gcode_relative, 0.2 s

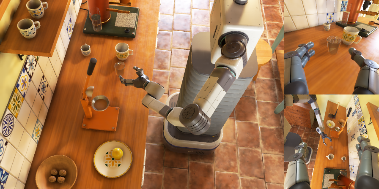R 400 -87 1571, 14 76 -64, 93 12 34, 126, tips 0 -75 146, 12 74 147, -12 74 147. L 508 151 1008, 72 -62 -31, -65 -76 0, 90, tips 0 54 146, 12 -53 147, -12 -53 147. Camera 356 1088 2353, 4 -51 -86, -99 -10 2

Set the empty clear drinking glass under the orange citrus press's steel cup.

T2 G91 G1 X3.8 Y-6.1 Z-9.3 A0.0 B0.0 C0.0 S82.0
T2 M100 (thumb) 0.0 -7.2 0.0
T2 M100 (index) 0.0 4.3 0.0
T2 M100 (middle) 0.0 4.3 0.0
